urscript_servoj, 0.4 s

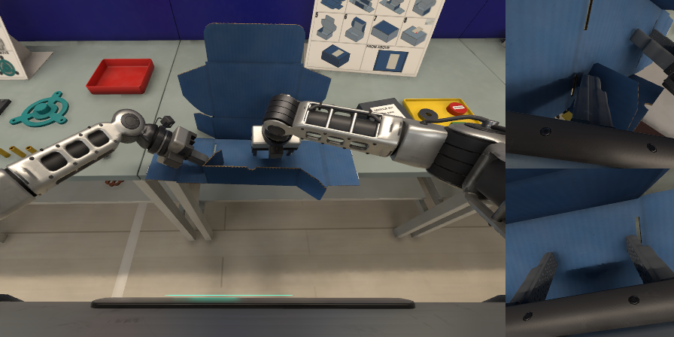R joints 58 21 -84 90 43 -77 70, 481 -53 17, 32 0 -95, 1 -100 0, 84. L joints 37 43 -57 84 105 -59 12, 432 114 25, -3 -76 -64, -2 -64 77, 0. Torso joints 487. Base. Head 0 57. Camera 108 0 506, 54 0 -84, 0 -100 0
servoj([1.0185, 0.3740, -1.4610, 1.5640, 0.7575, -1.3521, 1.2231]) # right
rq_move(59) # right
servoj([0.6505, 0.7543, -1.0006, 1.4695, 1.8261, -1.0369, 0.2181]) # left
rq_move(255) # left
set_torso([0.487])
set_base([0.000, 0.000, 0.0000])
set_head([0.0012, 1.0007])

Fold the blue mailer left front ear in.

servoj([1.0024, 0.3728, -1.4700, 1.5442, 0.7668, -1.3318, 1.2081]) # right
servoj([0.6377, 0.7531, -1.0659, 1.6063, 1.7449, -0.9326, 0.3559]) # left
rq_move(254) # left
set_torso([0.485])
